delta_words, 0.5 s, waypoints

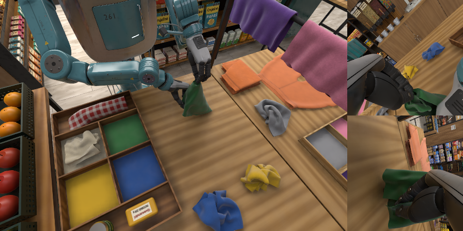R 68 536 392, 30 87 -40, 80 0 60, 0, tips 15 42 124, 23 50 125, 3 47 124. L 102 397 408, 10 98 -18, -49 21 85, 0, tips 14 -43 123, 19 -55 125, 4 -52 124. Base. Camera 1379, 3 85 53, 100 -4 0

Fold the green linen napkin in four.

R right 0 open 1t504527487i495483492m502493496 L right 1 away 1 tipaway 0t503481491i500516493m500505498 B500500500
